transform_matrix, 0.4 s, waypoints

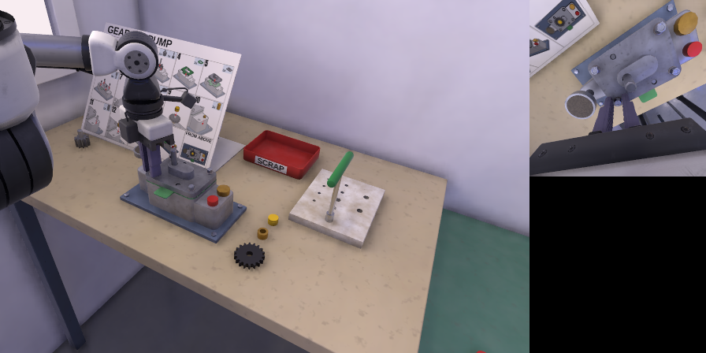R 560 117 98, 0 0 -100, -31 -95 0, 16. Base. Camera 124 -335 517, 74 34 -58, 46 -88 7
matrix: 0.951 -0.309 -0.001 0.560 -0.309 -0.951 0.001 0.117 -0.001 -0.001 -1.000 0.098; gripper: 0.016
base: 0.000 0.000 0.000

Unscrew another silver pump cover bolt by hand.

matrix: 0.358 -0.934 0.002 0.561 -0.934 -0.358 0.001 0.116 0.000 -0.002 -1.000 0.097
base: 0.000 0.000 0.001
